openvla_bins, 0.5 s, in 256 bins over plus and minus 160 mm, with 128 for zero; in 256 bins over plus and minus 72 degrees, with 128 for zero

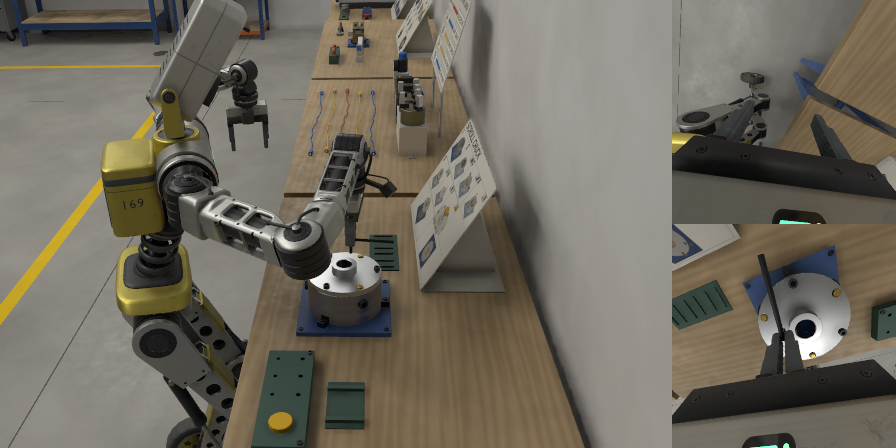R 31 32 1493, 2 87 49, -15 48 -86, 5. L -243 -224 1958, 2 87 49, 98 -10 14, 80. Base. Camera 912, -2 -87 -48

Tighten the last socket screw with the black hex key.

173 142 106 128 119 123 0 128 128 128 128 128 128 186 128 128 128
